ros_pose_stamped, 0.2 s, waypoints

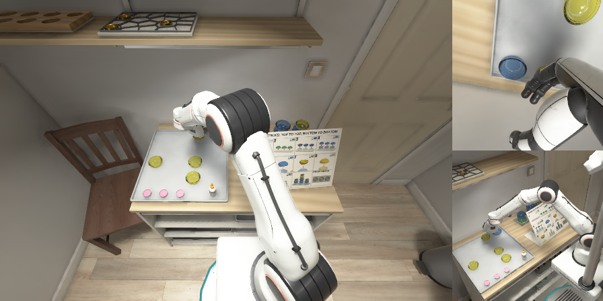R 780 254 180, 93 -30 -19, -11 26 -96, 68, tips 22 21 177, 34 111 178, 9 110 178, -14 57 94, -31 55 84. Base. Head 0 50. Camera 19 158 828, 64 0 -77, 0 -100 0
pose: {position: {x: 0.7804, y: 0.2540, z: 0.1805}, orientation: {x: -0.385, y: 0.670, z: -0.471, w: 0.425}}
gripper: {position: 0.0681}
thumb: {thumb_x: 0.0216, thumb_y: 0.0209, thumb_z: 0.1768}
index: {index_x: 0.0337, index_y: 0.1106, index_z: 0.1785}
middle: {middle_x: 0.0087, middle_y: 0.1101, middle_z: 0.1781}
ring: {ring_x: -0.0137, ring_y: 0.0570, ring_z: 0.0936}
little: {little_x: -0.0305, little_y: 0.0552, little_z: 0.0843}
base: {forward: 0.0000, left: 0.0000, turn_left: 0.000}
head: {pan: -0.001, tilt: 0.881}

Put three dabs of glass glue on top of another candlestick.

pose: {position: {x: 0.7403, y: 0.2635, z: 0.1990}, orientation: {x: -0.411, y: 0.641, z: -0.514, w: 0.394}}
gripper: {position: 0.0654}
thumb: {thumb_x: 0.0216, thumb_y: 0.0227, thumb_z: 0.1768}
index: {index_x: 0.0337, index_y: 0.1097, index_z: 0.1784}
middle: {middle_x: 0.0087, middle_y: 0.1086, middle_z: 0.1781}
ring: {ring_x: -0.0148, ring_y: 0.0570, ring_z: 0.0936}
little: {little_x: -0.0300, little_y: 0.0560, little_z: 0.0836}
base: {forward: 0.0001, left: 0.0000, turn_left: 0.000}
